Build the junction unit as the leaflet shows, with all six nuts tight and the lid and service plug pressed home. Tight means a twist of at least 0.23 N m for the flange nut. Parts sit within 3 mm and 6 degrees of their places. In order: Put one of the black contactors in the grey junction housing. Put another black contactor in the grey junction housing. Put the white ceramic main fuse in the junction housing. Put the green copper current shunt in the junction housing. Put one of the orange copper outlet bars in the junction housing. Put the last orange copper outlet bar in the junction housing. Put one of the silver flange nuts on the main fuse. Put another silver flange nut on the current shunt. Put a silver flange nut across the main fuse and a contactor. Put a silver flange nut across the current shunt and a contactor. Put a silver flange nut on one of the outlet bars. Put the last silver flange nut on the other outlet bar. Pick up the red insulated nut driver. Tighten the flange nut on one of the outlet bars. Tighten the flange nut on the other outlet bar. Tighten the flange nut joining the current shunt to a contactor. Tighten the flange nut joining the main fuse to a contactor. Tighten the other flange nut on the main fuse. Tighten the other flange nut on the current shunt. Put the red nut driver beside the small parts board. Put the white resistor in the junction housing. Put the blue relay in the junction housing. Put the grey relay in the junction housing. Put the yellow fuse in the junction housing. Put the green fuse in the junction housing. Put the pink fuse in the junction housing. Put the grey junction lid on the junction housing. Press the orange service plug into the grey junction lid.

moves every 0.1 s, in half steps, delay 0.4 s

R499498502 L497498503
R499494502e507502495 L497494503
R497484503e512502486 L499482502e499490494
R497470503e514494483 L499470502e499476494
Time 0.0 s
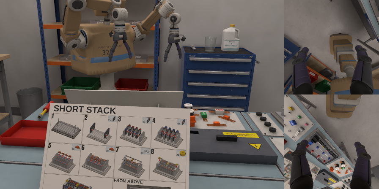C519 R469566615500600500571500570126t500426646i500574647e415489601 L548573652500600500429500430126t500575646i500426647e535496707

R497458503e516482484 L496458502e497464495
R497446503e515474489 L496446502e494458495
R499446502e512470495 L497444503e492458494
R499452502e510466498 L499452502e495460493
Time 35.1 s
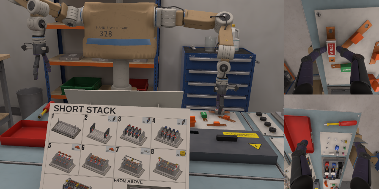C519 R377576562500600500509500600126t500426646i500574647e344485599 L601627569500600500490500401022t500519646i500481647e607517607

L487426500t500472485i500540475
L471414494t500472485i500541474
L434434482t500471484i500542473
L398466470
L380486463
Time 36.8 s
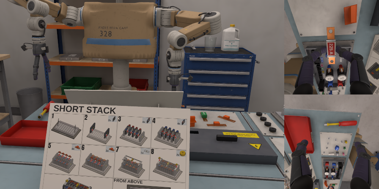C519 R377576561500600500509500600126t500426646i500574647e344484598 L531609548501600500490500401017t500516645i500483646e572515564

L483532496
L502520501
hold
hold
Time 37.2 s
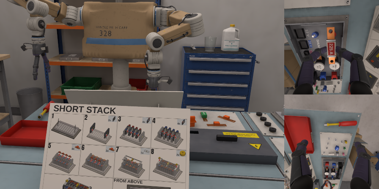C519 R377576562500600500509500600126t500426646i500574647e344484599 L509612542501600500490500401017t500516645i500483646e553518557

hold
hold
hold
hold
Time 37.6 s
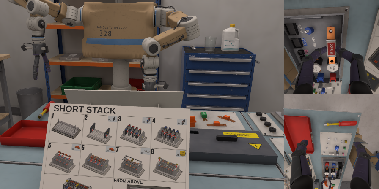C519 R377576562500600500509500600126t500426646i500574647e344484599 L508616542500600500490500401017t500516645i500483646e553520557

L503498503
hold
hold
hold
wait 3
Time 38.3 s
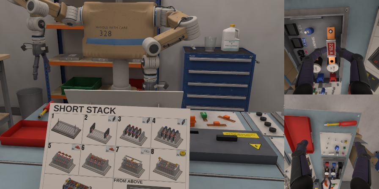C519 R377576562500600500509500600126t500426646i500574647e344484599 L509616542500600500490500401017t500516645i500483646e553520557

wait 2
L500496503499500492500
L497496503501500483500
L496496502501500480500e436488489
L496496502501498480500
L499494502500498487500e457486495
hold
L503496503
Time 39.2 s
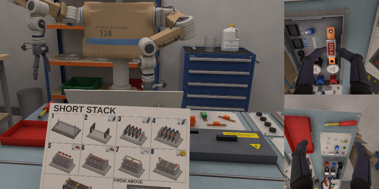C519 R377576562500600500509500600126t500426646i500574647e344484598 L508616542510600500490501401017t500516645i500483646e545519556

hold
hold
hold
hold
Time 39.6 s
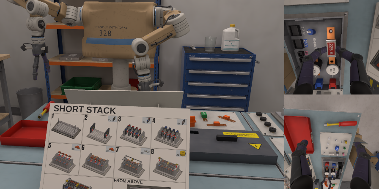C519 R377576562500600500509500600126t500426646i500574647e344484598 L508615542515599501491502400017t500516645i500483646e540517555

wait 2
L502498501
L502502501499502502500
L500506503
L502506504
L503506503
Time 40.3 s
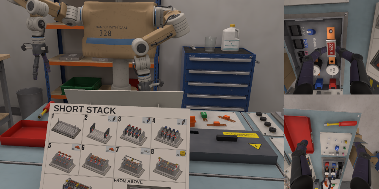C519 R377576562500600500509500600126t500426646i500574647e344484599 L508615541515599501491502400017t500516645i500483646e539517555

L502506501
L500506503
L502504504
L503502503
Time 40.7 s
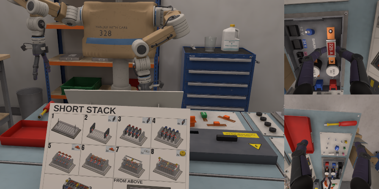C519 R377576562500600500509500600126t500426646i500574647e344484599 L508617541515599500490502401017t500516645i500483646e540518555

hold
hold
hold
L502502501
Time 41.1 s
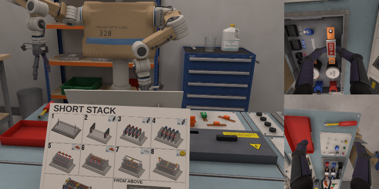C519 R377576562500600500509500600126t500426646i500574647e344484599 L508619541515599500490502401017t500516645i500483646e539520555

L502508501
L502510504
L502508504
hold
hold
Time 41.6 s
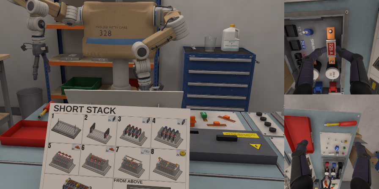C519 R377576562500600500509500600126t500426646i500574647e344484599 L508620541515599500490502401017t500516645i500483646e539520555

L502500501t500478490i500534481
Lt500492497i500513495
L502498501t500501500i500499500
Lt500503500i500497500
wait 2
